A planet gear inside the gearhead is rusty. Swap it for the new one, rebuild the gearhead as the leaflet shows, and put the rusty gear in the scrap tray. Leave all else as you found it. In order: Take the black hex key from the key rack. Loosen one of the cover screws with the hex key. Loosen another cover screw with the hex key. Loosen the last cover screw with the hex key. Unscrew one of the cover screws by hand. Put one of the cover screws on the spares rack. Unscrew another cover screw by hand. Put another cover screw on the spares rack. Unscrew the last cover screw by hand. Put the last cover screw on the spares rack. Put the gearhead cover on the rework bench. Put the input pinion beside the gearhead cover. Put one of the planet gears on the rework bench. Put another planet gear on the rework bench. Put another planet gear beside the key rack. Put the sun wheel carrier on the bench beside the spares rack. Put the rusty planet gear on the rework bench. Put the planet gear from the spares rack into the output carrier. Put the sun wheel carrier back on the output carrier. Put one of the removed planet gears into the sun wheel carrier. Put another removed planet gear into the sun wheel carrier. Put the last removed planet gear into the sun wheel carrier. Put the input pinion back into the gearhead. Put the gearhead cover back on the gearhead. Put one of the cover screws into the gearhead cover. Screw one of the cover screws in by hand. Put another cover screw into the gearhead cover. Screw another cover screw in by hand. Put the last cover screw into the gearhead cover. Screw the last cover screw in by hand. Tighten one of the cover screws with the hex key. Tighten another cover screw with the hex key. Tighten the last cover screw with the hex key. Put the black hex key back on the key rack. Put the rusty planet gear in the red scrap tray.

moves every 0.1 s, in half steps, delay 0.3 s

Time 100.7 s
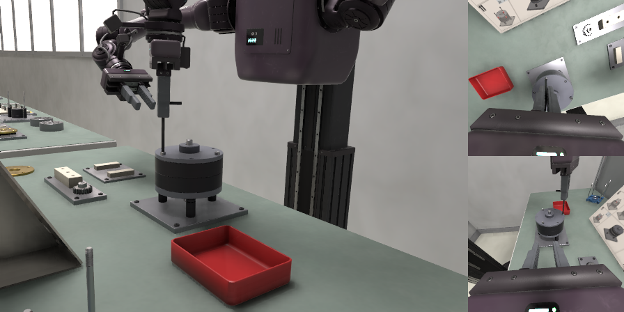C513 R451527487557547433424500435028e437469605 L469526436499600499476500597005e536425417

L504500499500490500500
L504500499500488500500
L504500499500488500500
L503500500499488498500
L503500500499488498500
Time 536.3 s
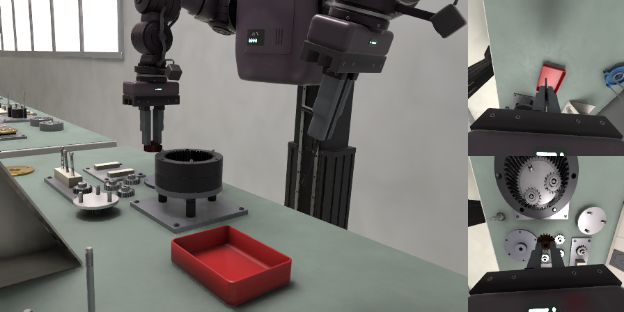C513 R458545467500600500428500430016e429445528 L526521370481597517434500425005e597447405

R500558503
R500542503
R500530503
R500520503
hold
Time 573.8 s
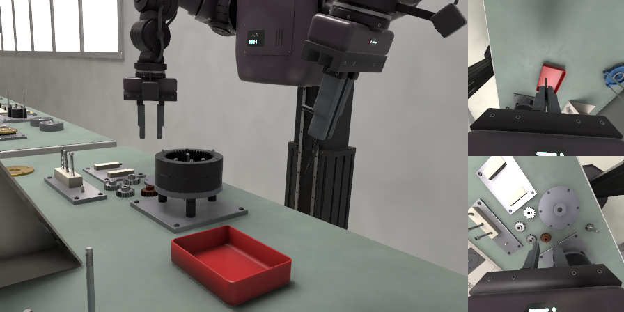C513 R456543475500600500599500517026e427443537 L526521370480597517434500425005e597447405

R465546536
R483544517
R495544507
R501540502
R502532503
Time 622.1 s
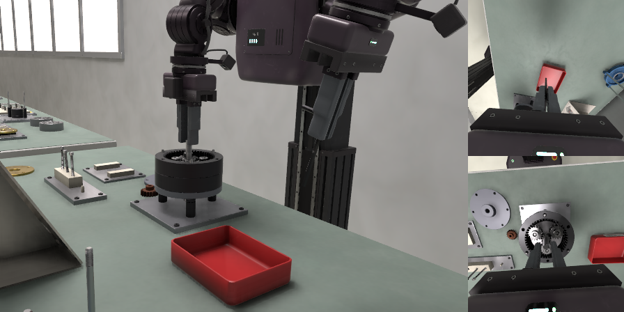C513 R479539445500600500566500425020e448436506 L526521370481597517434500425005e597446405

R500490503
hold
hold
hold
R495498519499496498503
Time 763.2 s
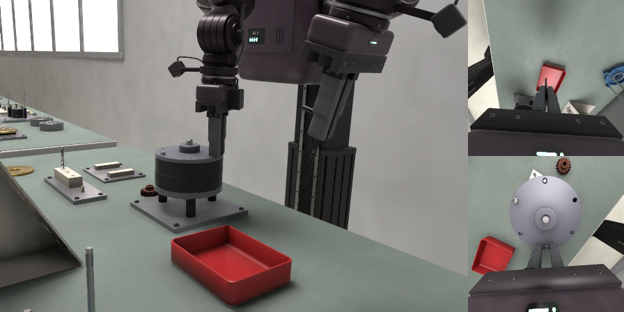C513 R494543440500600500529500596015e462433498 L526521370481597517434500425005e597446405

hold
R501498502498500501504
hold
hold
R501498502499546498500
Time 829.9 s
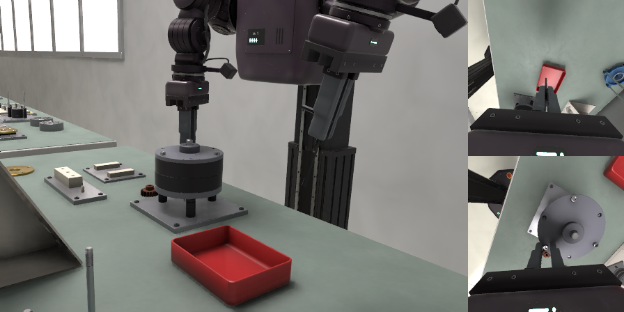C513 R477543460500600500479500402016e442436514 L526521370481597517434500425005e597446405

R500498503500390500500
R501498504500390500500e531472493
R501500504500390500500
R500498503500390500500
R500498503500392500500e534474491
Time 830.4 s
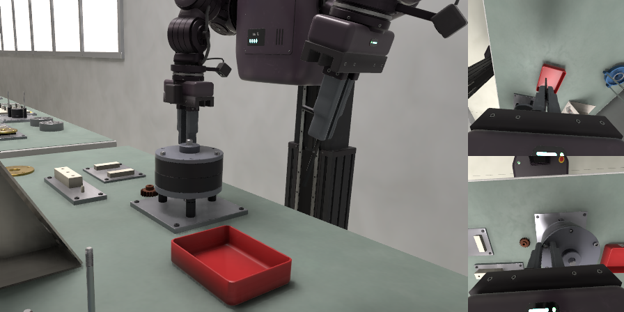C513 R477543460500600500567500426016e448428513 L526521370481597517434500425005e597446405

R500500503500392500500
R501500504500390500500e521488494
R501498504500390500500e513494497
R500498503500390500500e505500496
R500498503500394500500e495506497
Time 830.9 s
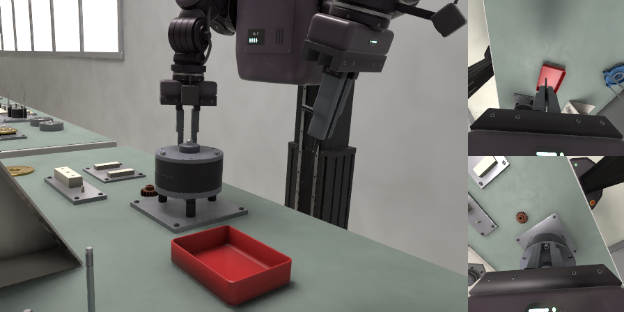C513 R477543460499600500595501531016e457420512 L526521370481597517434500425005e597446405

R500500503500428500500e490510498
R500500503500472500500
hold
R501498502500500500495
hold
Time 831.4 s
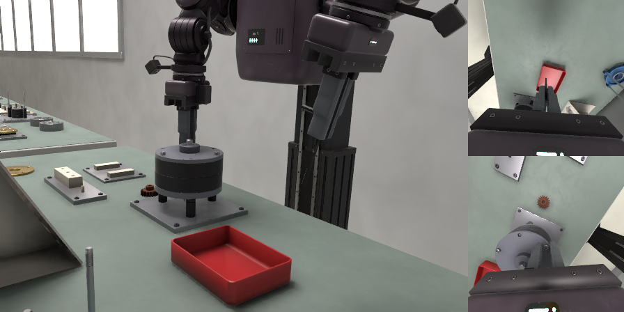C513 R477543460499600500532500595016e457419512 L526521370481597517434500425005e597446405

R501498504498500501495
hold
hold
R500500503500500500497
hold
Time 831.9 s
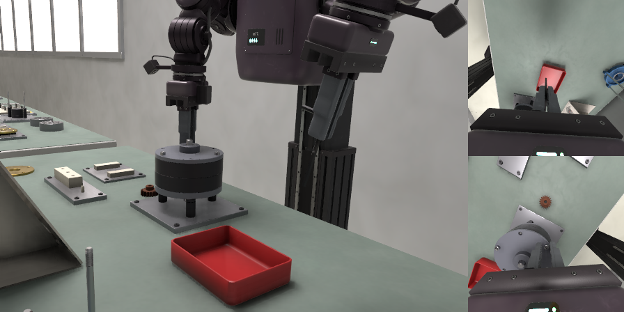C513 R478543460499600500530501596016e457420512 L526521370481597517434500425005e597446405

hold
hold
hold
R501498502500500500497
hold
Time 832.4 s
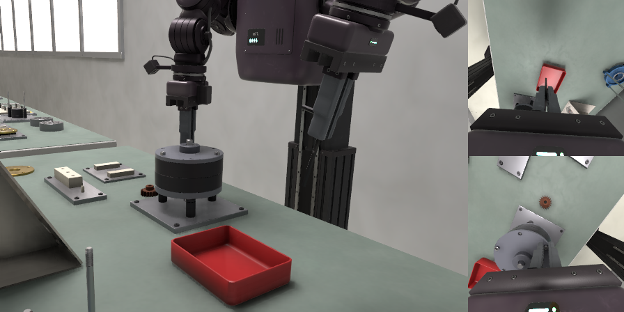C513 R477543460499600500530500596009e457420512 L526521370481597517434500425005e597446405

hold
R501498502499548498500
R501498502499594498500
R501498502499608498500
R501498502497610500500
R501498502498612501500e473528501
R500498500499606498500
R500498500499578498500
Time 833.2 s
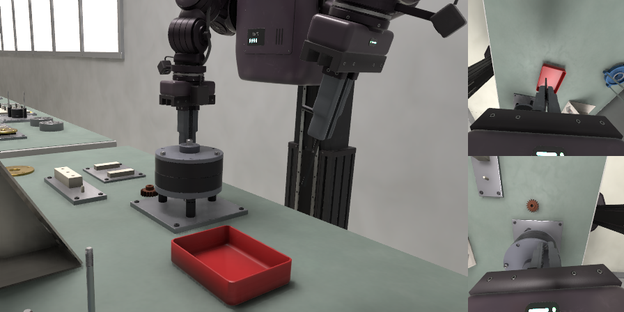C513 R477543460500600500575500566009e452424512 L526521370481597517434500425005e597446405

R500498503500470500500
hold
hold
hold
hold
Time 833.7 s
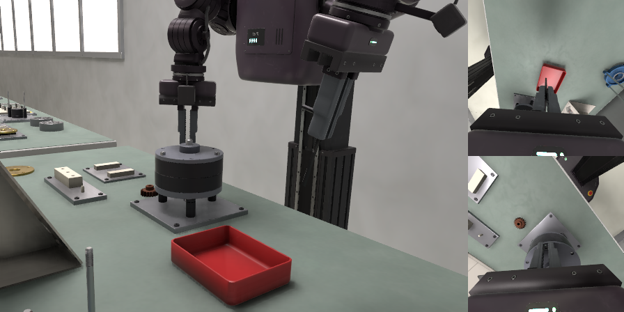C513 R477543460500600500599500514009e447429513 L526521370481597517434500425005e597446405

R500498503498500501509
hold
hold
hold
R501498504
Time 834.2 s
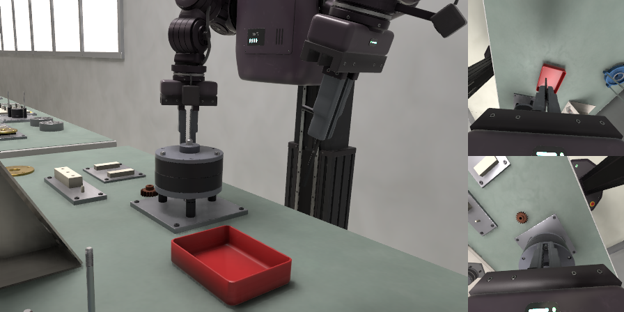C513 R477543460499600500597501523009e448428513 L526521370481597517434500425005e597446405

R501492504
R501488504
hold
R500498503500500500505
hold
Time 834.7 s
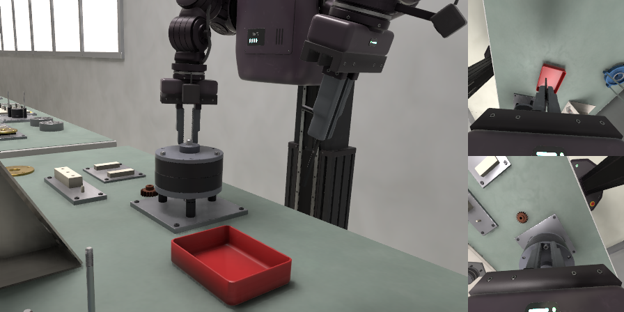C513 R477542460499600500597501523018e448427513 L526521370481597517434500425005e597446405

hold
hold
R500498503500500500497
hold
hold
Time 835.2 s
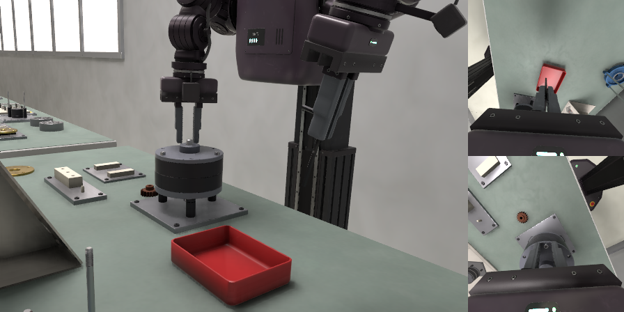C513 R477542460499600500597501523023e448427514 L526521370481597517434500425005e597446405

R502480503500500500508 L498496510499504498500
R502462503500502500503 L495494517497510500500
R499460508502510499500e503480516 L490492523496516498500
R496468514503520498500 L487490526496518498500
R489480519503528498500 L487490528496520498500
R485490520503532498500 L485492530495522497500
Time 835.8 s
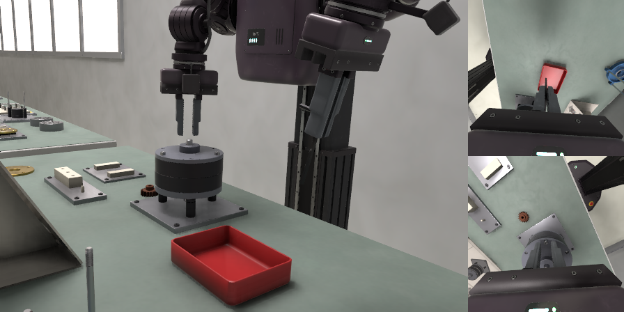C513 R478537460499600500598501521020e448425515 L525520372482597517430499428005e597446405

R487492518505532496500 L484492528496522495500
R487492518506532498500 L486492527498522497500
R488492520504532499504 L487490528496520498500
R488492520504532499500 L487490528495520497500
R488490520504534499500 L487490528495522497500
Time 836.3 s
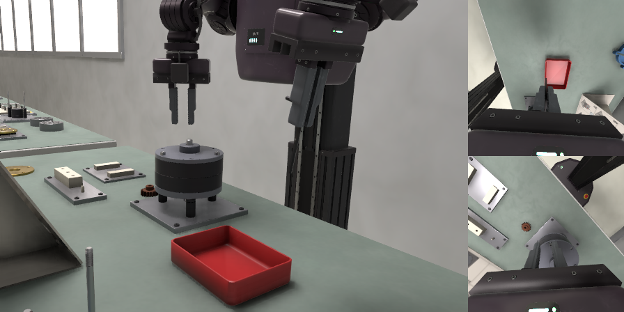C513 R474532464503600504600498494023e445424521 L521518379489598516417500444005e593442405

R488490520503534498500e490502516 L487490528496522498500
R486492521503532498505 L487492531496520498500
R486492521506532498500 L488494533496520498500
R488492520506532498500 L489494532497522500500e487484503
R488492517503532498500 L491496533497522502500
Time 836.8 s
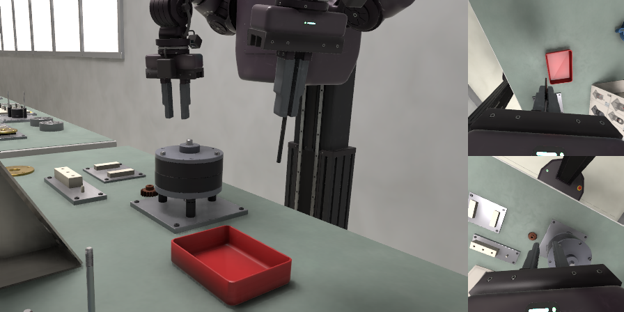C513 R471530469506600506593497463028e441425526 L517516386494599514408500462005e589439405

R487490518503532498500 L489496534496522501500
R488490520504534499500 L491496533497522500500
R488492520504534499503 L491498533497520500500
R487492518504532499500 L489498534497520500500
R488492517506532498500 L491496533497522502500
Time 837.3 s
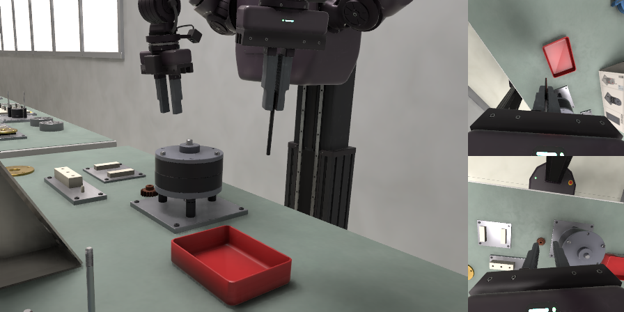C513 R467528473511599508577497436028e436426532 L514515394497599511402499482005e587436406

R488492517505532496500 L491496533497522502500
R490496516502530493500 L491498533497522500500
R493498516501530489497e483514534 L489498534497522500500
R493500513499530486500 L489498534497520500500e481484505
R493500511498530484500 L490496536496520501500
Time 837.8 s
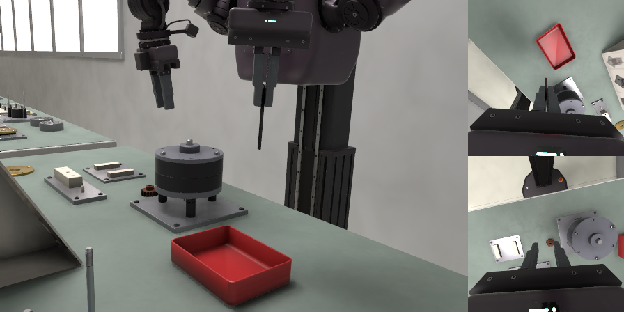C513 R463526477516598508553499415031e433428538 L511515402498600508400498502005e585434406

R493500511497530484500 L489496534496522501500
R495498509499528486500 L489498532497522500500
R495498509499528486500 L492498532498522501500
R495500509497528484500 L489498532498522501500
R495500509497530484500 L489496534496522501500
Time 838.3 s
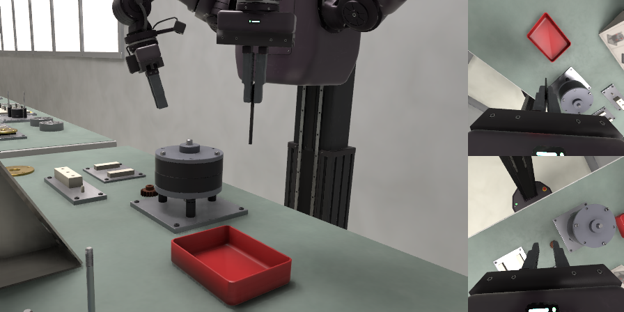C513 R461526480531595501526493404028e427434550 L507515411500600505403499523005e581431407

R493500511497530484500 L489496534496520501500
R493500511499528483500 L488498533497520500500
R492500509499528483500 L491498533498522501500e475482507
R492500506499530486500 L492498532498522501500
R493498508499530486500 L490500536496522501500
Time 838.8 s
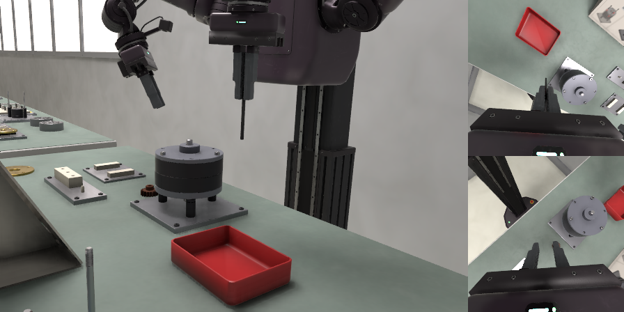C513 R459526482543589489497490401028e424442562 L504515420500600502409499542005e577428408

R495498509497528484500 L486504540497522500500
R493498508497528484500 L480506542500522500500
R492500506499530486500 L481508543501522502500
R492500506499530486500 L481508543501522502500
R493500508499528483500 L479508545500522500500
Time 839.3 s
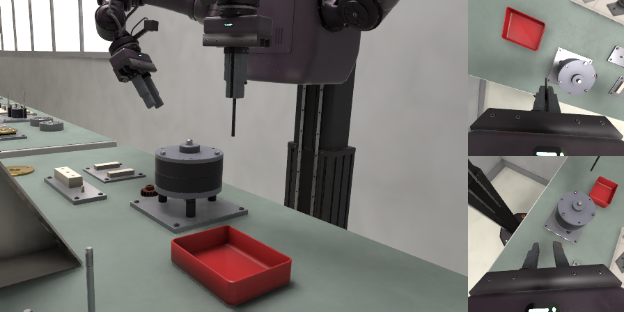C513 R457526484551583476471491405028e424450575 L501515428500600500419500559005e570424409

R493498508497528484500 L483508542500520500500
R491498507497528484500 L488510527501512502500
R492498506498528484500 L499512511e484500505
R495500504491522482500 L502514503500502500500
R495500504481516479500 L503514500
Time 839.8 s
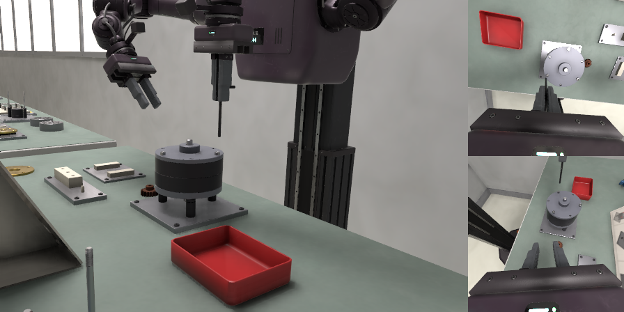C513 R454527486554573459442497418028e427457588 L494518441500600500434500575005e559422411

R494502505478514479500 L502514499
R495502507478514479500 L502512499
R497500505482512484500 L503510500
R498500504488508489500 L503508500
R501500502495504494500
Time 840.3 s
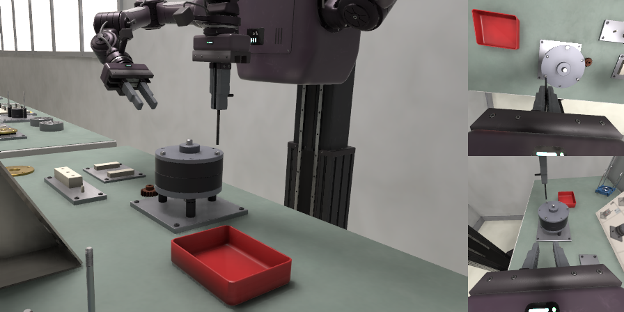C513 R452527487558556440428500430028e433464600 L494522441500600500435500576005e556422411

hold
R502498499
hold
R503498500498500501500
hold
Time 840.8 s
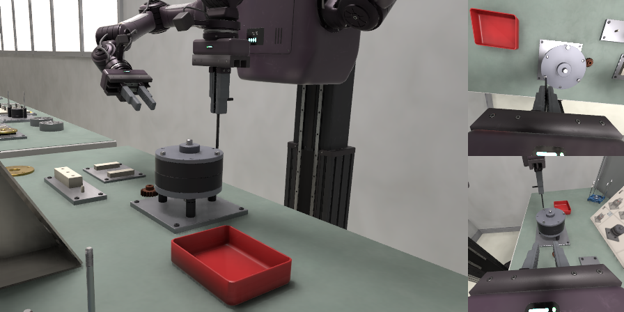C513 R451527488558547433425500434028e436466604 L494524441500600500435500576005e556423411

L504500499
L506500498
L506500498
hold
hold
hold
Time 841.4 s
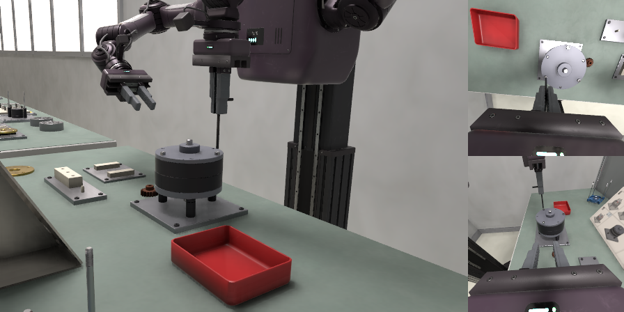C513 R451527488558546433425500434028e436466604 L494524441500600500435500576005e556423411

L502500499
hold
L502502499
hold
L503502500
L503504500
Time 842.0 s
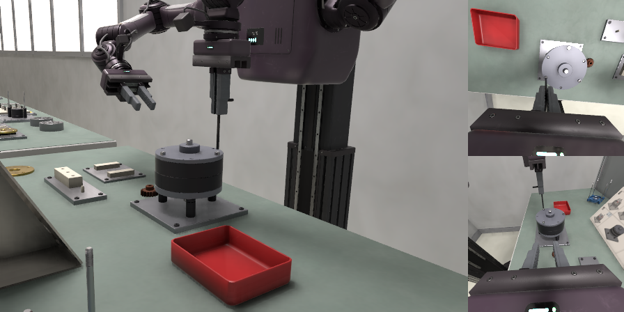C513 R451527488558547433425500434028e436466604 L494524441500600500435500576005e556423411

hold
L503502500
L503502500
L503502500
L503502500
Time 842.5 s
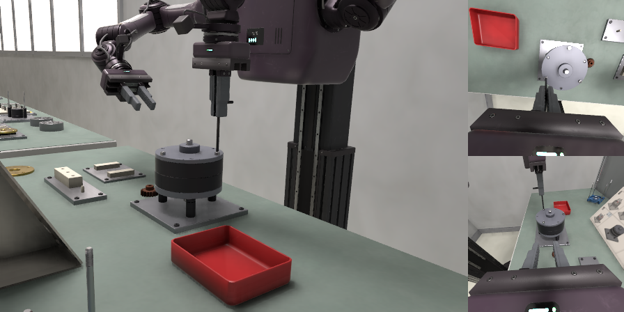C513 R451527488558547433425500434028e436466604 L494525441500600500435500576005e555424410

L503504500
L503498500
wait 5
L503500500
L503502500
L503504500
hold
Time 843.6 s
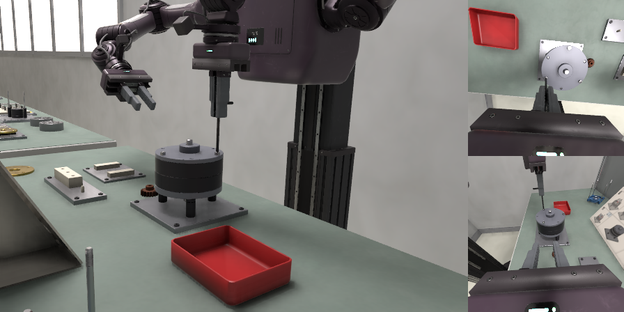C513 R451527488558547433425500434028e436466604 L494525441500600500435500576005e555424410

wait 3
L503504500500508500500
L503504500500514500500
L504504499501518502500
L504504499501518502500
L503502500500518500500
L503502500500520500500
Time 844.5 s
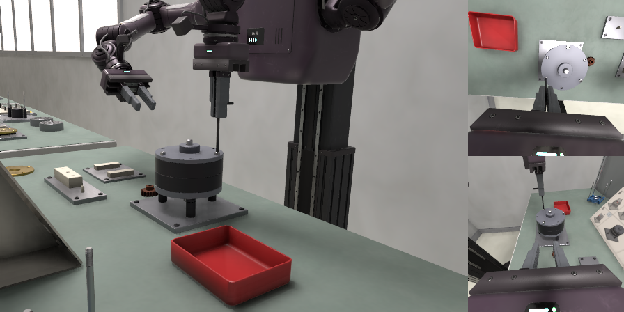C513 R451527488558547433425500434028e436466604 L494525441500600500438500578005e555424411

L503504500500520500500
L503504500500518500500
L503502500500518500500
L504502499501518502500
L504504499501518502500
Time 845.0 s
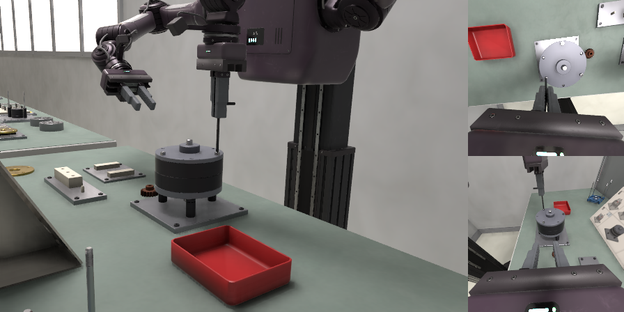C513 R451527488558547433425500434028e436466604 L494525441500600500454500589005e555424411

L503502500500518500500
L503500500500518500500
L503502500500518500500
L503502500500518500500
L503504500500518500500
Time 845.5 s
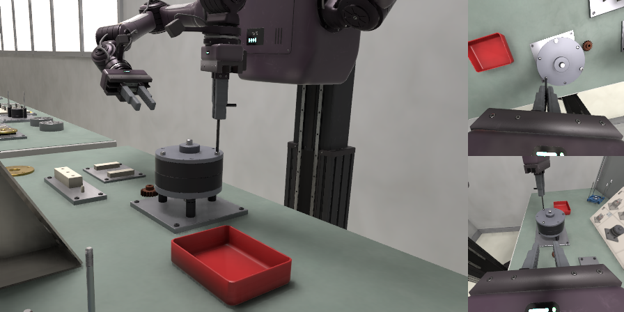C513 R451527488558547433425500434028e436466604 L494526441500600500470500595005e555423411

L503504500500518500500
L504504499501520502500
L504504499501520502500
L503502500500518500500
L504502499500518500500
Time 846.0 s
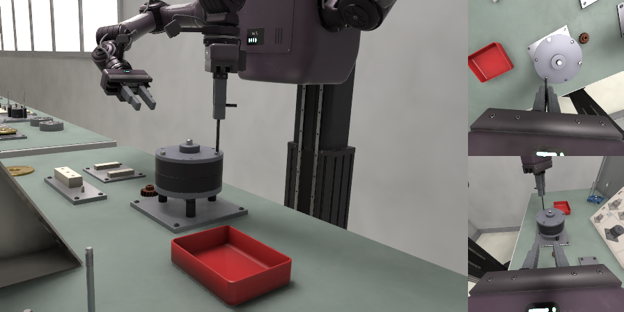C513 R451527488558547433425500434028e436466604 L494526441500600500486500599005e555423411

L503504500500520500500
L503504500500520500500
L503502500500518500500
L503502500500518500500
L503502500500518500500
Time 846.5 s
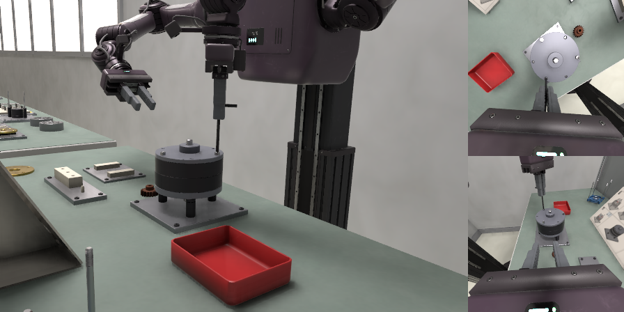C513 R451527488558547433425500434028e436466604 L494526440500600500504500600005e555423412

L504504499501518502500
L504504499501520502500
L503502500500520500500
L504502499500520500500
L503504500500518500500
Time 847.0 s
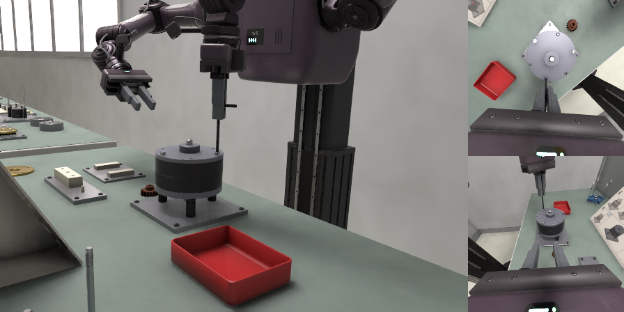C513 R451527488558547433425500434028e436466604 L494526440500600500519500598005e555422412

L503504500500518500500
L503504500500520500500
L504504499501520502500
L504504499501518502500
L504502499500518500500
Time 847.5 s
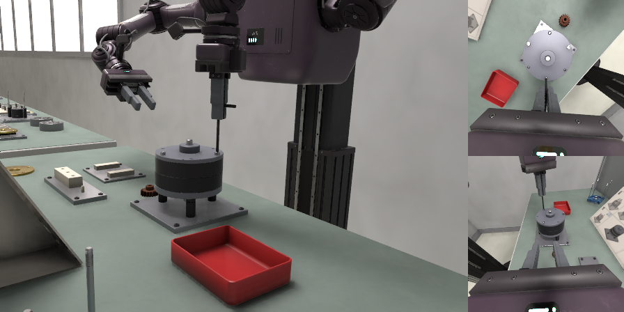C513 R451527488558547433425500434028e436466604 L494526440500600500538500593005e555421412

L504502499500520500500
L504504499500520500500
L504504499500518500500
L504504499500518500500
L504502499500520500500
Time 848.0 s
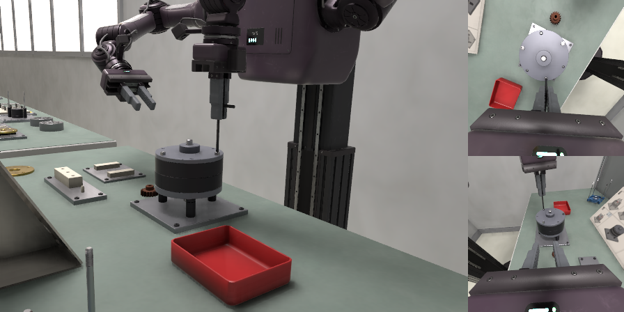C513 R451527488558547433425500434028e436466604 L494526440500600500552500585005e555421413

L504504499500520500500
L504504499500518500500
L504504499500518500500
L504502499500520500500
L504502499500520500500
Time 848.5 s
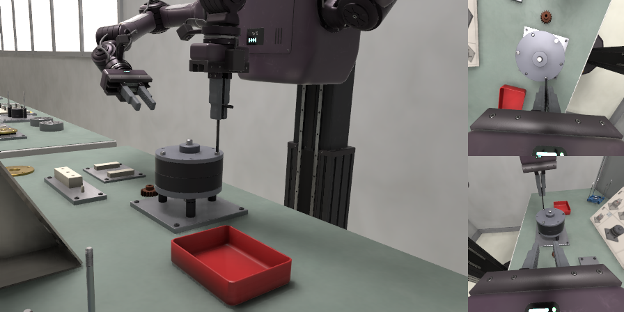C513 R451527488558547433425500434028e436466604 L494526440500600500567500574005e555420413

L504504499500520500500
L504504499500518500500
L504504499500518500500
L504504499500520500500
L504504499500520500500
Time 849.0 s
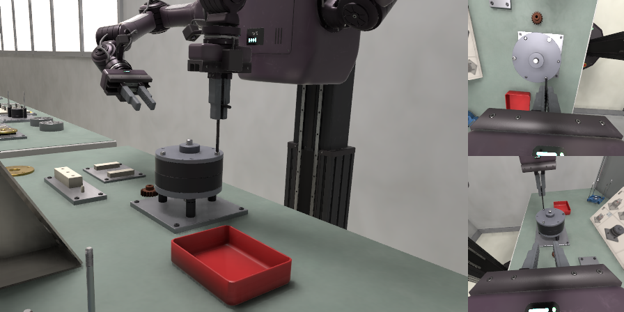C513 R451527488558547433425500434028e436466604 L494526440500600500578500562005e555420413

L504504499500520500500
L503504498502520499500
L503504498502518499500
L504504499500512500500
hold
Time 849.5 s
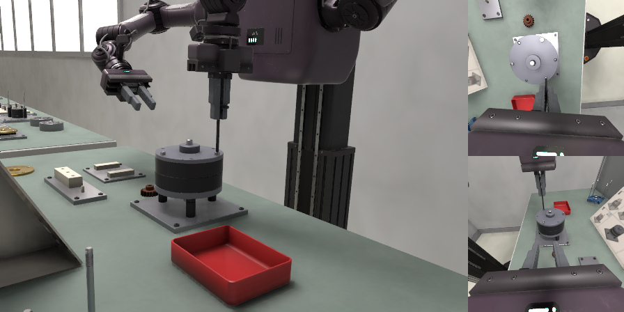C513 R451527488558547433425500434028e436466604 L494526440499600500589501546005e555419414

hold
hold
L504502499500508500500
L504502499500516500500
L504504499500518500500
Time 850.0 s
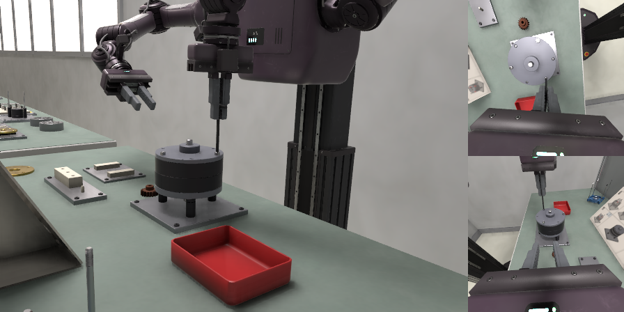C513 R451527488558547433425500434028e436466604 L494526440500600500592500539005e555419414

L503504500499520498500
L503504500499520498500
L504504499500520500500
L504502499500520500500
L504504499500520500500
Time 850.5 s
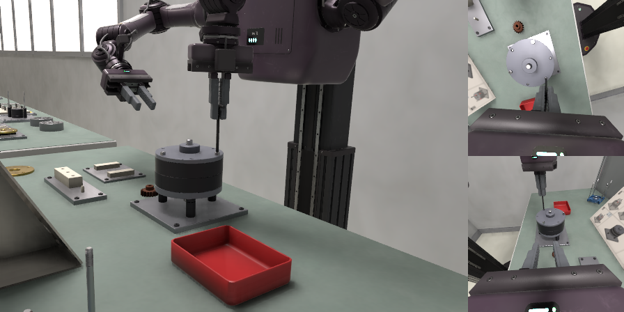C513 R451527488558547433425500434028e436466604 L494526440500600500596500527005e555419415

L504504499500520500500
L504504499500520500500
L503504498502518499500
L503502498502518499500
L503504498500520500500
